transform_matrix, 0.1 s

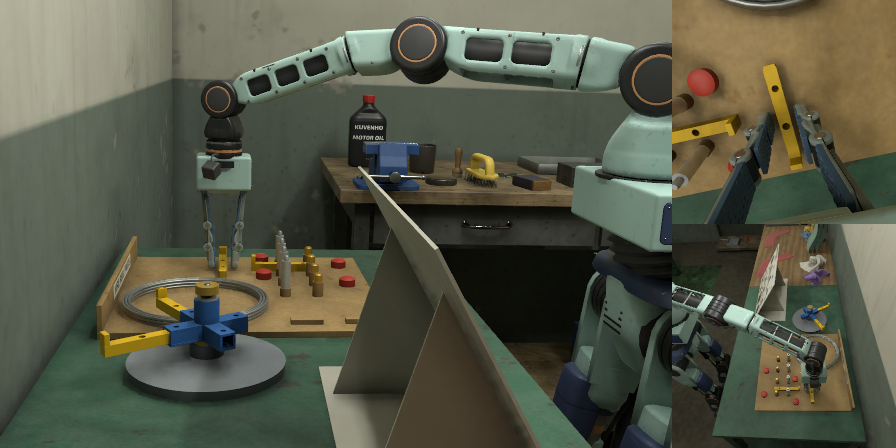R 676 -268 886, 0 0 -100, 100 3 0, 27. Base. Camera 640 1147 1249, -12 -97 -21, -99 11 4
matrix: -0.027 1.000 0.001 0.676 1.000 0.027 0.002 -0.268 0.002 0.001 -1.000 0.886; gripper: 0.027
base: 0.000 0.000 0.000

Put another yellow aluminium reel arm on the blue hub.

matrix: -0.027 1.000 0.003 0.676 1.000 0.027 0.002 -0.269 0.002 0.003 -1.000 0.884
